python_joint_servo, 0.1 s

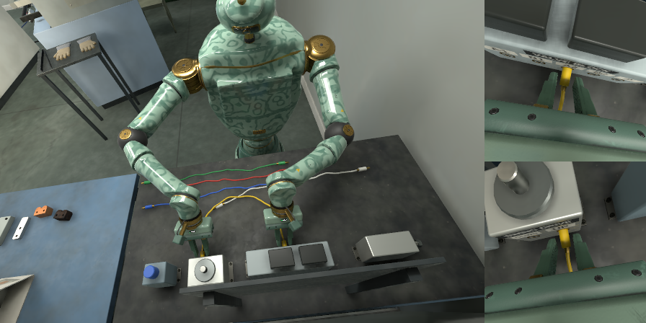R joints 88 44 -90 89 76 -70 -107, 650 -259 57, 54 0 -84, 0 -100 -1, 26. L joints 75 7 -68 72 65 -96 -92, 649 16 57, 52 -3 -85, 0 -100 3, 26. Torso joints 296. Base. Camera 826 -45 809, -56 -5 -83, 9 99 -12
right.servo_j([1.535, 0.775, -1.578, 1.545, 1.326, -1.227, -1.868])
right.gripper.move(0.026)
left.servo_j([1.307, 0.118, -1.194, 1.250, 1.128, -1.682, -1.601])
left.gripper.move(0.026)
torso.move(0.296)
base.move(0.000, 0.000, 0.000)

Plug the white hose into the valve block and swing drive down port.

right.servo_j([1.560, 0.794, -1.581, 1.608, 1.347, -1.295, -1.786])
left.servo_j([1.307, 0.149, -1.184, 1.336, 1.170, -1.779, -1.509])
